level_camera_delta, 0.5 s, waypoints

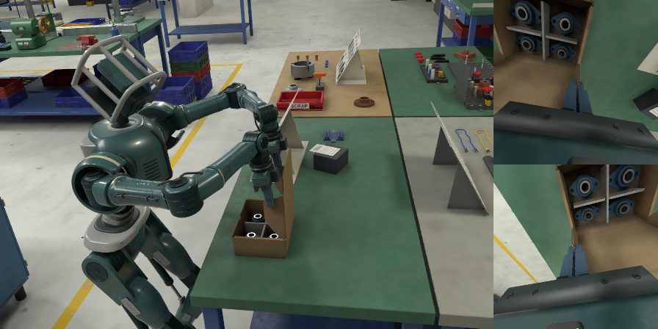R 10 778 1236, 15 99 -3, 19 0 98, 2. L 51 778 1448, 15 99 -4, 23 0 97, 2. Base. Camera 986, -4 46 89, 100 8 0

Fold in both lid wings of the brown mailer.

R480510513498521480498 L478509500494478482498 B500500500
